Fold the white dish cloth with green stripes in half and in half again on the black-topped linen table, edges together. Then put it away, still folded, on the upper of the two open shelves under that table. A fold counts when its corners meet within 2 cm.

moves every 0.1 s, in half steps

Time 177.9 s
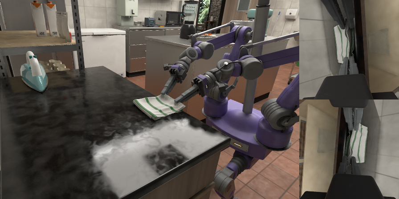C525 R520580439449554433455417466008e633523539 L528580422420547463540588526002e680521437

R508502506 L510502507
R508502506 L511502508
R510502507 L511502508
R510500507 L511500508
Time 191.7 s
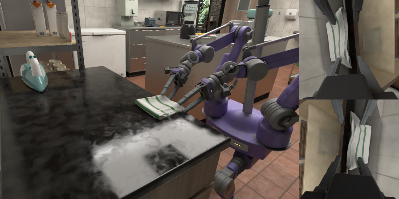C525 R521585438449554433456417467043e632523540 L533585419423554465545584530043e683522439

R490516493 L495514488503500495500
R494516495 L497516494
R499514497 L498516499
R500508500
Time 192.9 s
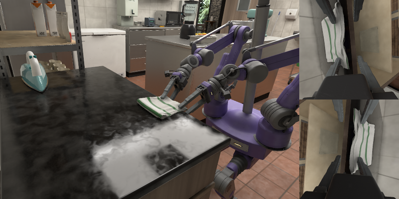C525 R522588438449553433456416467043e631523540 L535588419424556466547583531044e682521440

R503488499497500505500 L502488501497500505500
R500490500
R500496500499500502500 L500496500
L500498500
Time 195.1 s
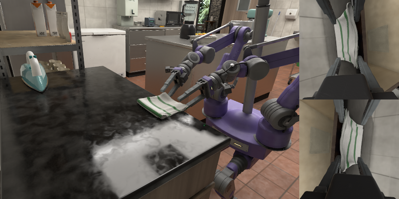C525 R520580437444545430464411472043e633524541 L532580417420548463540588526043e684522439

R500500500500500500496 L500500500500500500496
R500502500 L502502501
R501504503 L502504501
R503504504500500500496 L502504501500500500496
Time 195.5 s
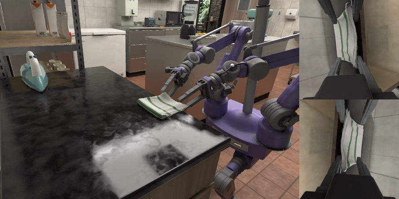C525 R520580437444545430464411472035e633524541 L533580418420548463540588526036e684522439

R504504502 L503504504
R502504501500500500496 L504504502500500500496
R502506501 L503504499
R504506502500500500496 L503506499500500500496
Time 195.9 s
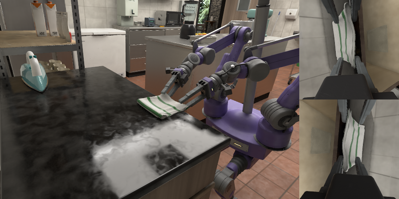C525 R521581437444545430464411472027e633524541 L533581418420548463540588526028e684522439

R502504501 L502506501
R502504501500500500496 L502506501500500500496
R502504501 L502506501
R502504501500500500496 L504504502500500500496
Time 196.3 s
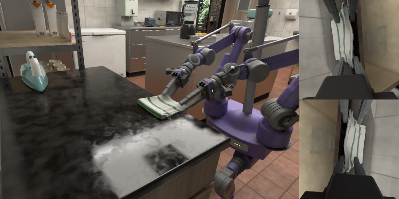C525 R521582437444545430464411472019e634524542 L534583418420548463540588526020e684522439

R502506501 L503504504
R504506502500500500496 L503504504500500500496
R503504504
R501502503500500500496 L502502501500500500496
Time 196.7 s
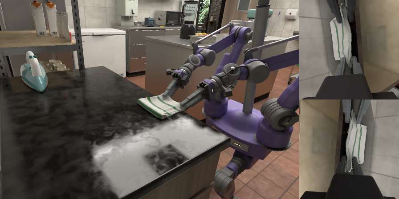C525 R522583438444545430464411472011e634524542 L534583419420547463540588526012e685522439

R500502500
R500502500500500500497 L500500500500500500497
R500500500
R500500500500500500497 L500500500500500500497
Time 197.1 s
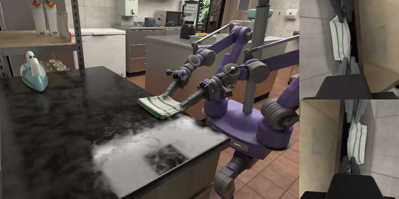C525 R522584438444545430464411472007e634524542 L534583419420547463540588526007e685522439

hold
hold
R502492501 L502490501
R504482502 L503480504
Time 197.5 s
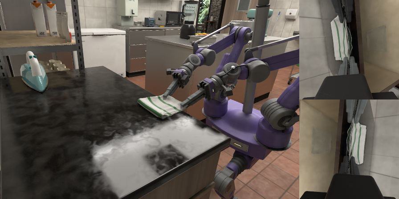C525 R522582438444545430464411472004e634525542 L534582419420548463540588526004e685522439

R504474502500500500505 L503472504500500500505
R502468501 L504466502
R504464502 L504464500
R506460501 L504464500
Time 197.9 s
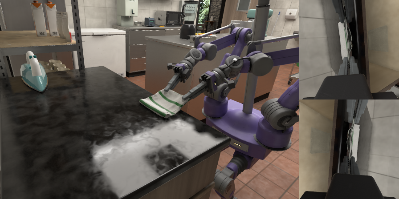C525 R523575439444545430463411472004e637526544 L535575419420548463540588526004e689524438

R504462500 L504466502
R502466501 L501468503
R502472501 L501472503
R502478501 L503478504
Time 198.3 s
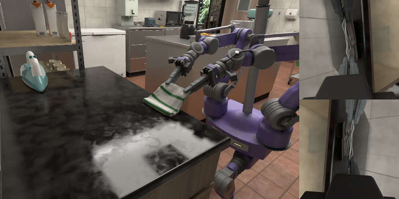C525 R523568439444545430464411472004e638527545 L536568420420548463540588526004e690525437

R502488501 L504488502
hold
hold
R499486502 L500486500
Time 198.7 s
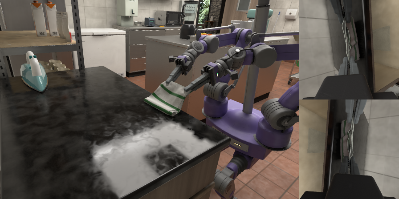C525 R524567439444545430464411472004e638527546 L536567420420547463540588526004e691525437

R499470502 L500474500
R501464503501500498500 L500468500
R501464503 L502468501
R500464504 L502466505503500499500
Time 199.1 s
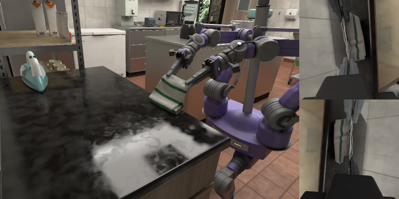C525 R524560439445546430463412472004e639527545 L536561420420548463540588526004e692525436

R502464505500500500500 L503462508
R505464512502500496500 L504462513502500496500
R509464521 L509464521502500496500
R510474528504500497500 L508474527502500496500
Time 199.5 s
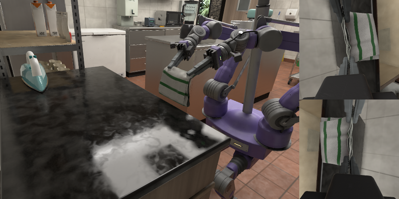C525 R525552442446547431461413471004e641528544 L537552423422550464542586528004e691526432

R507488533505500496500 L507488533502500496500
R500510538 L501508537502500496500
R495530540502500496500 L496526538504500497500
R490540540502500496500 L490540540504500497500
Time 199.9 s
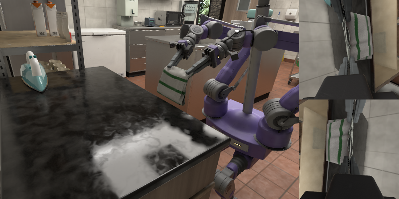C525 R525554451447550432459414469004e649530537 L538555432423553465544585529004e689526426

R484546539502500496500 L486548540503500495500
R483548536504500497500 L481550535
R485548533 L480548530
R484550530502500496500 L480548526503500499500
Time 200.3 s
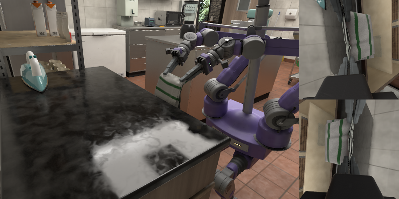C525 R522565459448552432457415468004e653531525 L534565439424555465546584530004e682525425

R480554530 L479550527504500497500
R480554530 L481552528
R482556531503500499500 L484554530
R483556527 L485556528501500498500
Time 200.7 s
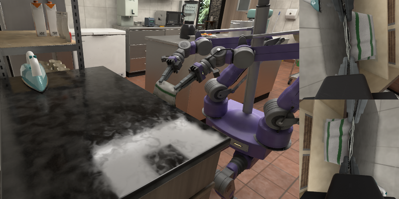C525 R518577466448553433457416467004e651530516 L530577446424556465547583531004e674522426

R482558527502500496500 L485556528502502496500
R482558527 L484556530
R483558525 L482556529501500498500
R483558525503500499500 L482556527
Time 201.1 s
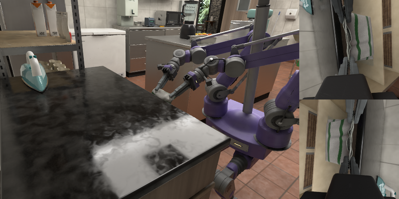C525 R514590471449554433456417467004e644526511 L526590452425557466548582532004e664520428

R483558525 L481558524
R481556524 L479558523
R478554525 L478558525
R478554525 L480556526
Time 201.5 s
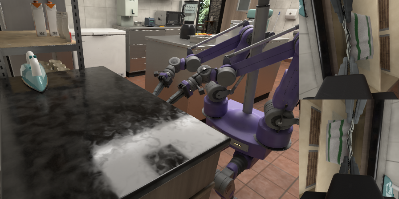C525 R509602477449554433456417466004e632522508 L522602457425557466548582532004e651519433

R481554524 L481552524
R482552522 L481550524
R481552519 L481552524
R482552518 L483552520
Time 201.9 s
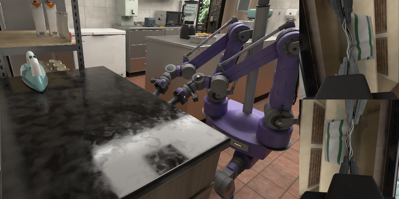C525 R505614481449554433456417466004e615519507 L518614462425557466548582532004e638521439

R484550517 L484550517
R487546516 L485546512
R486544513500500500500 L483544507
R484540510499500502500 L482542504499500502500
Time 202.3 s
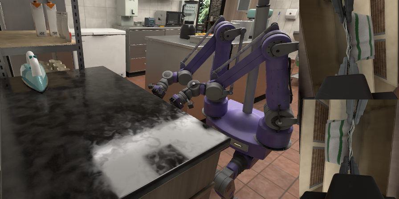C525 R502624484449554433456417467004e598519508 L514624465425557466548582532004e626524444

R484536505499500502500 L480542503
R481534501499500502500 L481538501499500502500
R479534498499500502500 L484534501499500502500
R479532498499500502500 L485532499498500504500
